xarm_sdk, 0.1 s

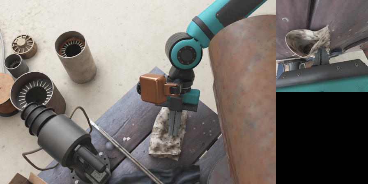R 786 -896 623, 70 -13 -71, 21 98 2, 2. Camera 1113 -912 1555, -43 -8 -90, 0 100 -9
arm.set_servo_cartesian([785.6, -896.0, 623.2, 178.4, 45.0, 166.9])
arm.set_gripper_position(14)

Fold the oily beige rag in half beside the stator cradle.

arm.set_servo_cartesian([785.4, -895.4, 617.6, 178.4, 45.0, 166.9])
arm.set_gripper_position(23)
